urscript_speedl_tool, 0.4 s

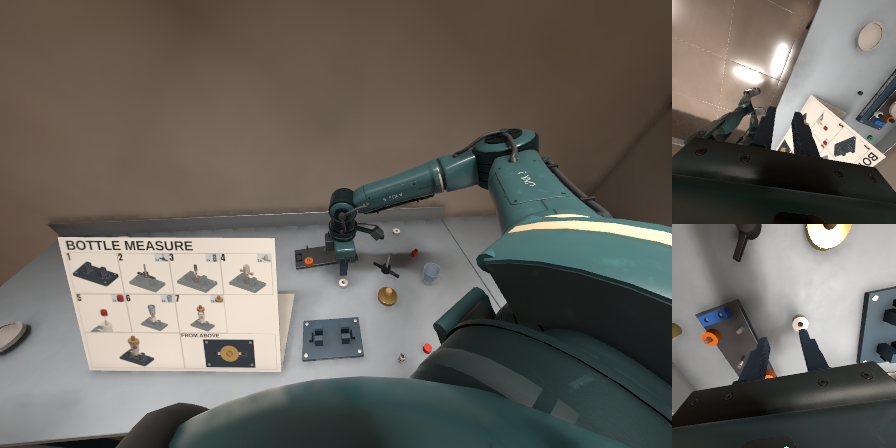R 18 505 405, 1 100 1, 10 1 -99, 42. L -560 234 25, 1 100 -1, -22 1 97, 24. Base. Head -35 41. Camera 569, 0 66 75, 100 0 0

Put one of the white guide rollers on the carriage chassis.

speedl(in_tool([-0.006, 0.051, 0.043, -0.01, 0.00, -0.19]), a=5) # right
rq_move(158) # right
speedl(in_tool([0.000, 0.000, 0.000, 0.00, 0.00, 0.00]), a=5) # left
rq_move(200) # left
set_base([0.000, 0.000, 0.000])
set_head([0.00, 0.00])
